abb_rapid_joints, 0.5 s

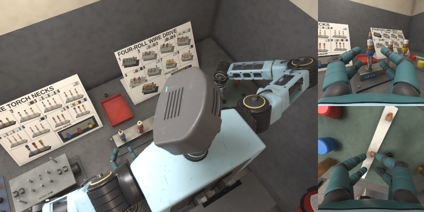R joints 67 85 -101 115 -108 60 -77, 347 -379 40, 0 0 -100, 38 -92 0, 19, tips 18 -17 131, 19 18 131, -19 17 131, -19 -17 131. L joints 29 55 -121 111 -101 -92 -140, 290 150 120, 90 -38 22, -39 -92 0, 42, tips 19 29 131, 19 -30 132, -19 -29 131, -19 29 131. Torso joints 783. Base. Camera -88 165 1079, 45 -23 -86, -49 -87 -2
T_ROB_R: MoveAbsJ [66.6,84.5,-101.1,114.6,-108.2,59.9,-77.1], vmax, fine, tool0;
T_ROB_R: g_MoveTo 18.6;
T_ROB_R: Set_thumb [18.2,-17.3,130.7];
T_ROB_R: Set_index [18.6,17.5,131.1];
T_ROB_R: Set_middle [-18.6,17.0,130.6];
T_ROB_R: Set_ring [-18.6,-17.3,130.6];
T_ROB_L: MoveAbsJ [29.1,55.0,-120.6,110.8,-101.1,-91.5,-140.3], vmax, fine, tool0;
T_ROB_L: g_MoveTo 42.2;
T_ROB_L: Set_thumb [18.6,28.8,131.1];
T_ROB_L: Set_index [18.6,-29.6,131.5];
T_ROB_L: Set_middle [-18.6,-28.6,131.4];
T_ROB_L: Set_ring [-18.6,28.9,131.1];
Set_torso [782.5];
Set_base [0.0,0.0,0.0];

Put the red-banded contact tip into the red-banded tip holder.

T_ROB_R: MoveAbsJ [65.3,83.0,-101.8,112.7,-109.0,57.9,-76.9], vmax, fine, tool0;
T_ROB_R: g_MoveTo 18.4;
T_ROB_R: Set_thumb [18.2,-17.1,130.7];
T_ROB_R: Set_index [18.6,17.6,131.1];
T_ROB_R: Set_middle [-18.6,17.1,130.6];
T_ROB_R: Set_ring [-18.6,-17.4,130.6];
T_ROB_L: g_MoveTo 41.9;
T_ROB_L: Set_index [18.6,-29.2,131.5];
T_ROB_L: Set_middle [-18.6,-28.4,131.1];
T_ROB_L: Set_ring [-18.6,29.2,131.1];
Set_base [-0.1,0.0,0.0];
